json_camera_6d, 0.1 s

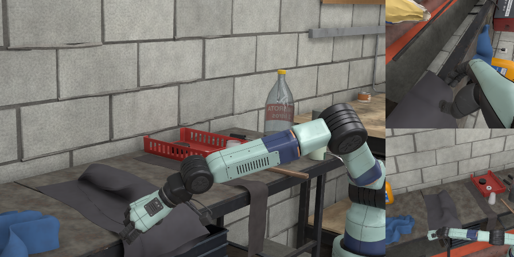R -145 273 1531, -39 54 74, -72 32 -62, 35, tips 15 22 124, 24 72 125, 6 72 125, -10 40 66, -22 39 60. Camera 1524, 2 -98 -22
{"arm": {"position": [-0.145, 0.273, 1.531], "rotation": [0.572, 0.776, -0.265, -0.720, 0.320, -0.616], "gripper": 0.035, "thumb": [0.015, 0.022, 0.124], "index": [0.024, 0.072, 0.125], "middle": [0.006, 0.072, 0.125], "ring": [-0.010, 0.040, 0.066], "little": [-0.022, 0.039, 0.060]}}

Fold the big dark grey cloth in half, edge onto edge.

{"arm": {"position": [-0.141, 0.258, 1.511], "rotation": [0.572, 0.776, -0.265, -0.720, 0.320, -0.617], "gripper": 0.035, "thumb": [0.015, 0.022, 0.124], "index": [0.024, 0.072, 0.125], "middle": [0.006, 0.072, 0.125], "ring": [-0.010, 0.040, 0.066], "little": [-0.021, 0.039, 0.059]}}
